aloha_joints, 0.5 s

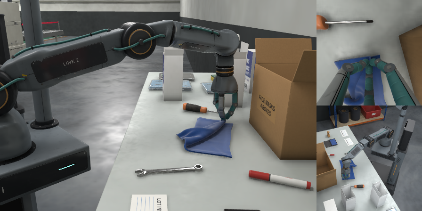R joints -70 68 33 -26 89 53, 299 671 37, 2 7 -100, 99 -16 1, 1, tips 0 -8 148, 8 5 148, -8 4 148. Torso joints 537. Camera 850 -160 380, -70 65 -30, 68 74 0
[-1.227, 1.193, 0.568, -0.454, 1.554, 0.925, 0.01, 0.000, -0.008, 0.148, 0.008, 0.005, 0.148, -0.008, 0.004, 0.148, 0.537]

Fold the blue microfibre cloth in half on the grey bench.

[-1.225, 1.222, 0.536, -0.454, 1.555, 0.923, 0.00, 0.000, -0.003, 0.142, -0.001, 0.000, 0.140, 0.002, -0.001, 0.140, 0.537]
